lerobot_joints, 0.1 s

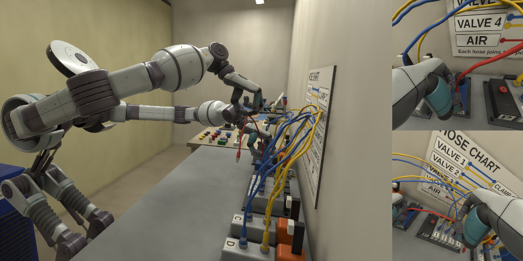R joints 144 19 -85 74 67 -84 60, 931 20 287, 8 -1 -100, 99 -8 8, 0, tips 24 47 134, 28 66 136, 9 56 79. L joints 118 42 -74 83 57 -62 77, 989 201 74, 19 -41 -89, -91 -41 -1, 0, tips 24 -43 133, 27 -70 136, 9 -56 78. Torso joints 280. Base. Camera 1027 -892 433, -30 93 -22, 95 32 1
{"right_j1.pos": 143.9, "right_j2.pos": 18.7, "right_j3.pos": -85.2, "right_j4.pos": 74.2, "right_j5.pos": 66.9, "right_j6.pos": -84.0, "right_j7.pos": 59.9, "right_grip.pos": 0, "right_thumb_x.pos": 24.1, "right_thumb_y.pos": 46.8, "right_thumb_z.pos": 134.0, "right_index_x.pos": 27.6, "right_index_y.pos": 66.1, "right_index_z.pos": 136.0, "right_middle_x.pos": 9.0, "right_middle_y.pos": 56.0, "right_middle_z.pos": 78.6, "left_j1.pos": 117.7, "left_j2.pos": 42.4, "left_j3.pos": -73.6, "left_j4.pos": 83.1, "left_j5.pos": 56.9, "left_j6.pos": -62.2, "left_j7.pos": 76.7, "left_grip.pos": 0, "left_thumb_x.pos": 24.0, "left_thumb_y.pos": -43.2, "left_thumb_z.pos": 133.1, "left_index_x.pos": 27.2, "left_index_y.pos": -69.7, "left_index_z.pos": 135.5, "left_middle_x.pos": 9.0, "left_middle_y.pos": -55.5, "left_middle_z.pos": 78.4, "t1.pos": 279.9, "forward.pos": 0.0, "left.pos": 0.0, "turn_left.pos": 0.0}

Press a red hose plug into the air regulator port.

{"right_j1.pos": 143.9, "right_j2.pos": 18.7, "right_j3.pos": -85.2, "right_j4.pos": 74.2, "right_j5.pos": 66.9, "right_j6.pos": -84.0, "right_j7.pos": 59.9, "right_grip.pos": 0, "right_thumb_x.pos": 25.1, "right_thumb_y.pos": 55.4, "right_thumb_z.pos": 129.6, "right_index_x.pos": 29.4, "right_index_y.pos": 57.3, "right_index_z.pos": 131.0, "right_middle_x.pos": 9.0, "right_middle_y.pos": 55.5, "right_middle_z.pos": 78.8, "left_j1.pos": 117.7, "left_j2.pos": 42.4, "left_j3.pos": -73.5, "left_j4.pos": 83.1, "left_j5.pos": 57.0, "left_j6.pos": -62.3, "left_j7.pos": 76.7, "left_grip.pos": 0, "left_thumb_x.pos": 26.0, "left_thumb_y.pos": -54.2, "left_thumb_z.pos": 128.0, "left_index_x.pos": 29.2, "left_index_y.pos": -58.7, "left_index_z.pos": 129.5, "left_middle_x.pos": 9.1, "left_middle_y.pos": -54.7, "left_middle_z.pos": 79.0, "t1.pos": 279.9, "forward.pos": 0.1, "left.pos": 0.1, "turn_left.pos": 0.0}
